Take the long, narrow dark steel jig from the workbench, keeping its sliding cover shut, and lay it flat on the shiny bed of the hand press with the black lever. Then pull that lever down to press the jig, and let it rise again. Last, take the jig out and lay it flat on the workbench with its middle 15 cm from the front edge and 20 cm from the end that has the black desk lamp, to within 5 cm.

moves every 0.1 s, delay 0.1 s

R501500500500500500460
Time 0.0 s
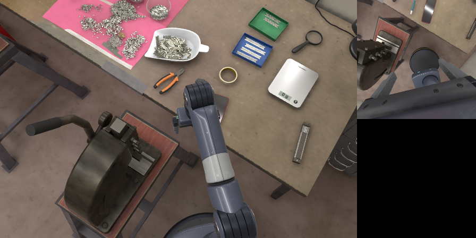C568 R513774354500600500598500518110e535738275

R504502500501501500460
R510506501502501500460
R521513501504502500460
R531520503506504500466
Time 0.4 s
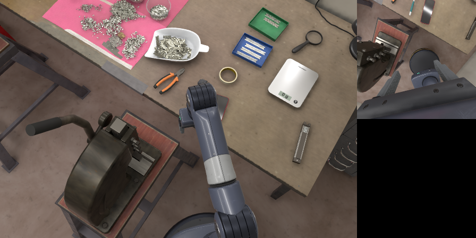C568 R516776354500600502599500517083e535738274

R538525504507505499500
R543528505508505499500
R544529504509505499500
R544529504509506499500
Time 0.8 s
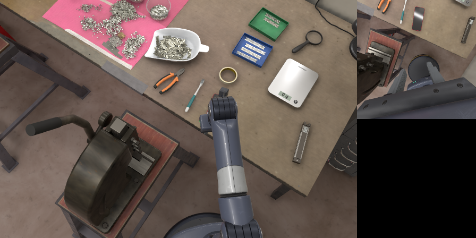C568 R533788356501599513600498509054e538737266

R545529505509506499500
R545530505509506499500
R545530505508506498500
R545529505508506498500
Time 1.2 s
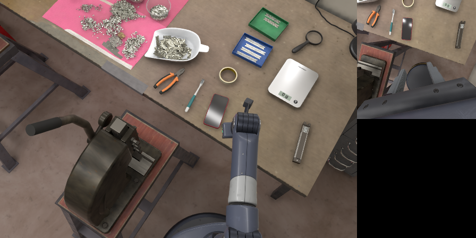C568 R552801358504597526600496500054e538737260

R545529505509506499500
R544529504509506499500
R544529505509505499500
R545529505509505498500
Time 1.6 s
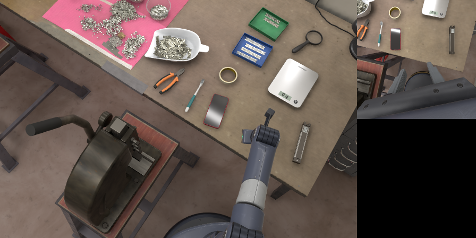C568 R572814360508593537599495491054e538737262

R546529505509506498500
R545529505509506499500
R545530505508506499500
R545529505508506499500
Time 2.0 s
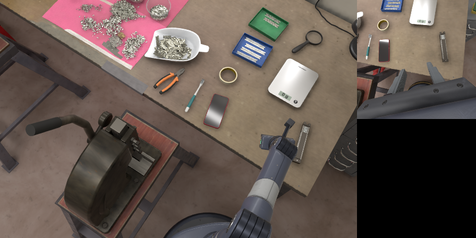C568 R591827362513587548598496482054e543737270

R545529505509506499500
R545529505509506499500
R545530505509506498500
R545529505509506498500
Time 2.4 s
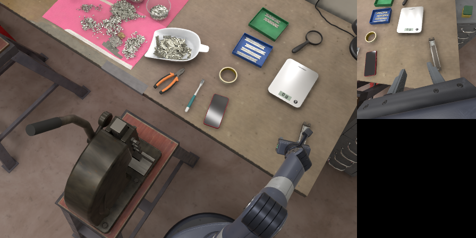C568 R611840364518580557596498473054e554740280

R543527504508506499500
R540526503507506499500
R531520502506504499500
R520513502504502499500
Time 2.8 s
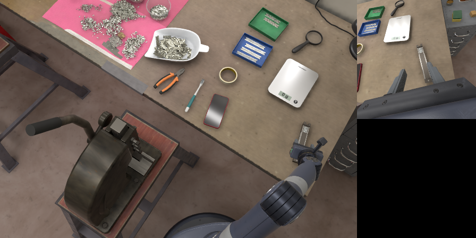C568 R629851366524573564594500465054e569746289

R510506502502501499500
R504501501501501500500
hold
hold
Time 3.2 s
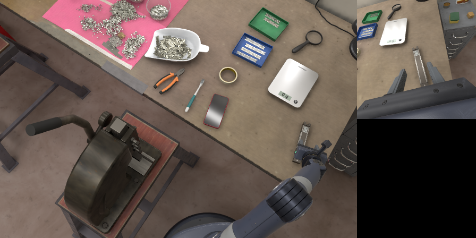C568 R633854366525571566593500464054e574750292

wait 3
R499499500
hold
hold
R499500500
R499502500
R499508500e500509500
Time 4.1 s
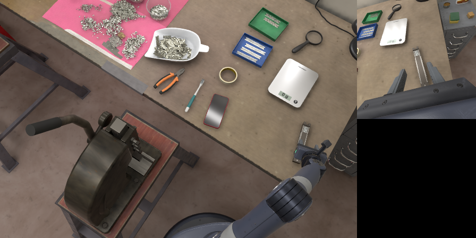C568 R633854366525571566593500464054e574749292

R500516500e499517500
R500523499e501522501
R500525499e503522502
R500522500e501521501
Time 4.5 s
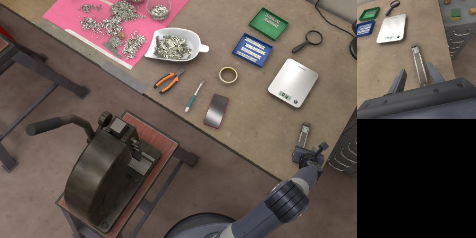C568 R633862366525571566593500464054e574756292

R500520500e500521500
R499520500e499521500
R499520499e499521500
R500516499e498519498
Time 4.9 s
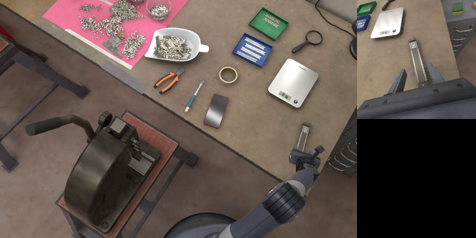C568 R632871366525571566593500464054e575765293

R500509500e497514497
R500502500
hold
hold
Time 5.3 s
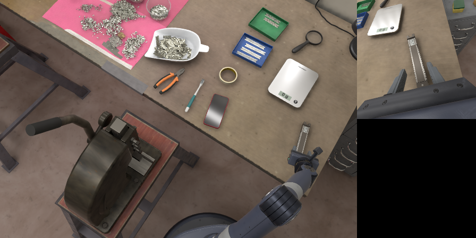C568 R633875366526571566593500464054e574771292

hold
R500501501
R501504504
R503508509
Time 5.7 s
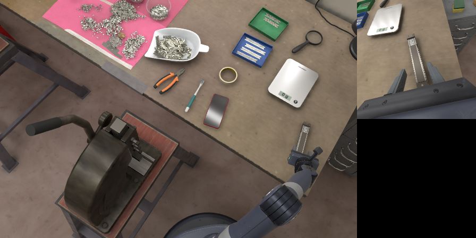C568 R633875367525571566593500464054e574771292

R506511513
R507514516
R506515516
R505515514
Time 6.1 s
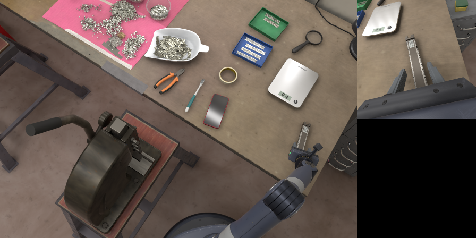C568 R635881373525571566593500464054e578775297

R504512511
R503509508
R502504505
hold
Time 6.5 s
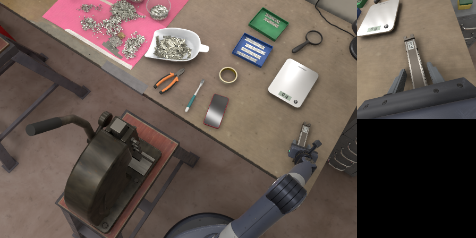C568 R637886377525571566593500464054e582779302

hold
hold
R499500500500499500460
R499500500500499500460
R500500500500500500460
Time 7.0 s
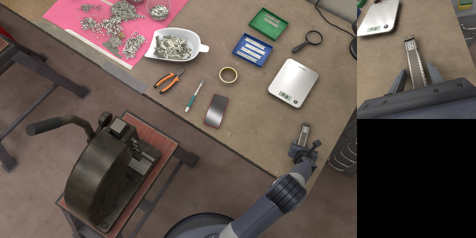C568 R637886377525571566593500464049e582780302

R499500500500500500460
hold
hold
R499495500
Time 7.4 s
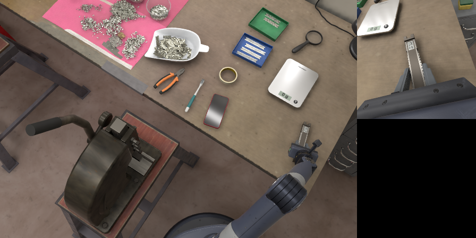C568 R637886377525571566593500464032e582780302

R498488500
R494475501501497500500
R485463502501492499500
R471460502501489499500
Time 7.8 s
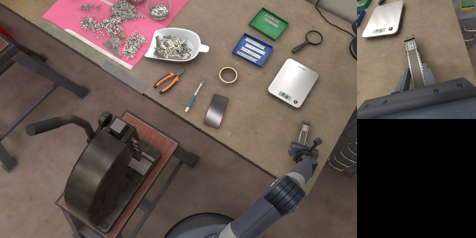C568 R635879378522571567595500468032e580778300

R456470504502488500500
R447482505502487500500
R443492505501487500500
R443496505501488500500
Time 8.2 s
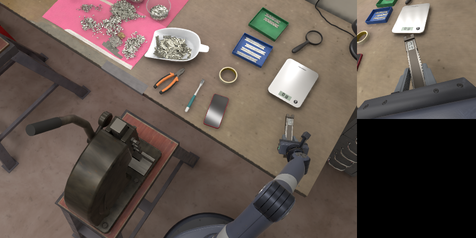C568 R615869380510571570599500486032e569770294

R442497505501487500500
R442497504501487501500
R442497504501488501500
R443497504501488500500
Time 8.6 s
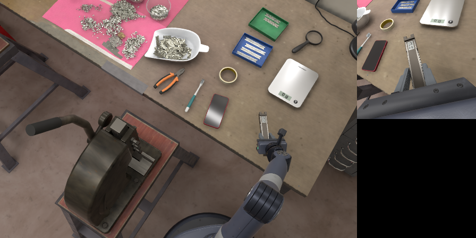C568 R590869382496570571600501505032e560766293

R441496505501487500500
R442496504501488501500
R443497504501488501500
R444497504501487500500
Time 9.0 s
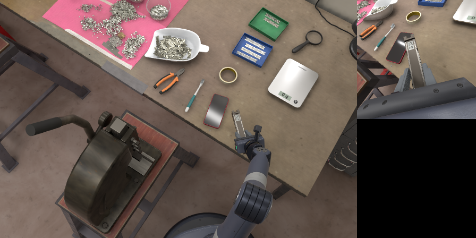C568 R565868384483570569597501523032e552764292

R443497504501487500500
R442496503502487501500
R443496503502488501500
R442496504501488501500
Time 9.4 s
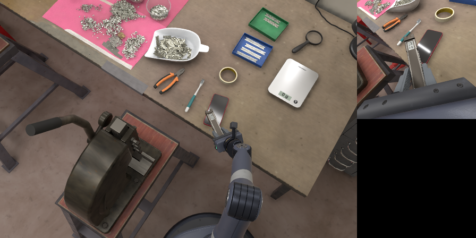C568 R540868387470569566591501541032e546764293

R442497504501488501500
R443497502501487501500
R443497499501487500500
R444498494501487500500
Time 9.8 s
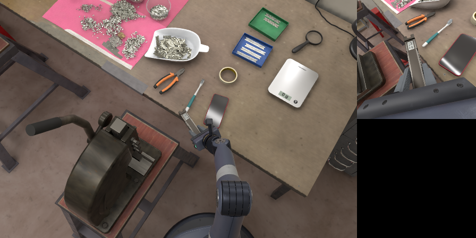C568 R514867388458569559582501557032e539765296

R445500487501486501500
R448502478501486501500
R453504470501486501500
R458505465501486501500
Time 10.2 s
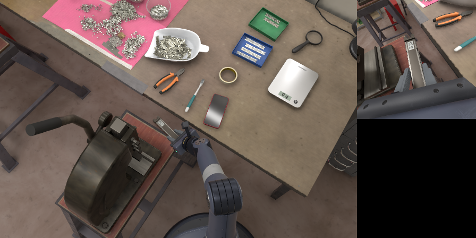C568 R490869381447569550569500572032e532765297

R466505464501488501500
R475504467501491501500
R485502477500494501500
R493501486500496501500
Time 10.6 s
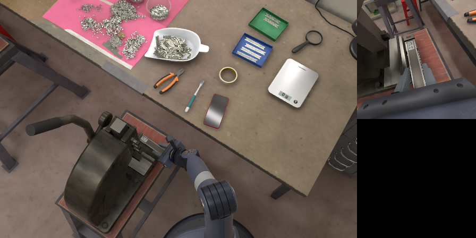C568 R476872367440568542556500583032e528765295

hold
hold
R501497500
hold
R497499498
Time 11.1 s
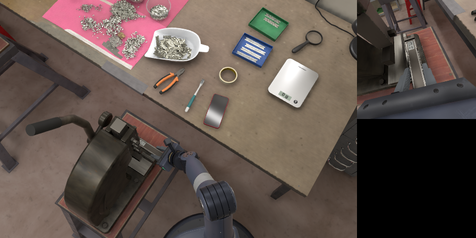C568 R475872365439568540555500584032e527765294

R491501494500500500500
R486503489499500499500
R483504486499500498500
R482504485
